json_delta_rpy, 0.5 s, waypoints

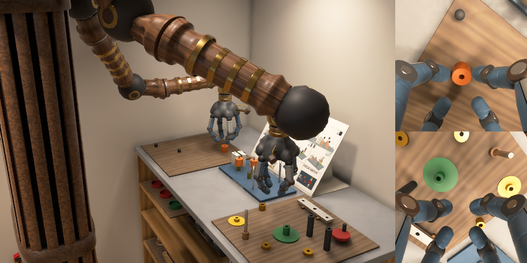R 541 -235 161, 0 0 -100, 0 100 0, 40, tips 0 -30 179, 30 0 179, 0 30 179, -30 0 179. L 709 377 79, 0 0 -100, -18 -98 0, 49, tips 0 34 179, 34 0 178, 0 -35 179, -35 0 179. Base. Camera -222 -1219 826, 41 83 -36, 89 -45 -1

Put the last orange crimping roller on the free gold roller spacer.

{"right": {"position": {"x": -0.1, "y": 0.0, "z": 0.0}, "thumb": {"thumb_x": 0.0, "thumb_y": 0.2, "thumb_z": -0.1}, "index": {"index_x": -0.3, "index_y": 0.0, "index_z": 0.2}, "middle": {"middle_x": 0.0, "middle_y": -0.3, "middle_z": 0.2}, "ring": {"ring_x": 0.3, "ring_y": 0.0, "ring_z": 0.2}}, "left": {"position": {"x": 0.3, "y": -1.5, "z": -33.2}, "rotation": {"roll": 0.1, "pitch": -0.1, "yaw": 0.0}, "thumb": {"thumb_x": 0.0, "thumb_y": -1.4, "thumb_z": 0.0}, "index": {"index_x": -0.3, "index_y": 0.0, "index_z": 0.0}, "middle": {"middle_x": 0.0, "middle_y": 1.6, "middle_z": 0.0}, "ring": {"ring_x": 1.6, "ring_y": 0.0, "ring_z": 0.0}}, "base": {"forward": 0.1, "left": -0.1, "turn_left": 0.0}}
